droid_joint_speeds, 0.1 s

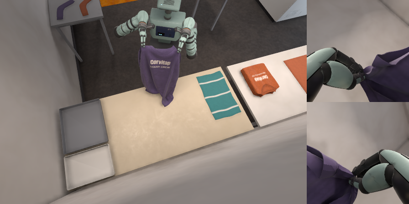R joints 100 55 -31 107 81 -114 89, 528 -131 602, 67 7 -74, 74 7 67, 0, tips 15 38 103, 19 48 106, 5 44 104. L joints 92 23 -2 106 68 -140 77, 530 124 602, 67 -8 -74, -74 8 -67, 0, tips 16 -43 102, 19 -51 107, 6 -43 104. Torso joints 256. Base. Camera 1232 27 1430, -34 -3 -94, -15 99 3

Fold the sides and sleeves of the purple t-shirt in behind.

[0.00, 0.00, 0.00, 0.00, 0.00, 0.00, 0.00, 1.00, 0.000, 0.000, 0.000, 0.000, 0.000, 0.000, 0.000, 0.000, 0.000, 0.00, 0.00, 0.00, 0.00, 0.00, 0.00, 0.00, 1.00, 0.000, 0.000, 0.000, 0.000, 0.000, 0.000, 0.000, 0.000, 0.000, 0.000, -0.091, -0.303, 0.40]
